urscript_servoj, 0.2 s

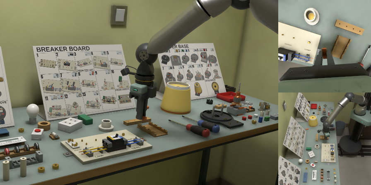R joints 6 55 -5 80 5 45 15, 646 -93 78, 0 0 -100, -45 -89 0, 13. Torso joints 587. Camera 601 1122 500, 5 -96 -27, -99 -7 9
servoj([0.1008, 0.9519, -0.0797, 1.4004, 0.0881, 0.7932, 0.2606])
rq_move(225)
set_torso([0.587])

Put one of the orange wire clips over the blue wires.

servoj([0.0351, 0.9473, -0.1115, 1.4239, 0.1254, 0.7781, 0.4069])
rq_move(247)
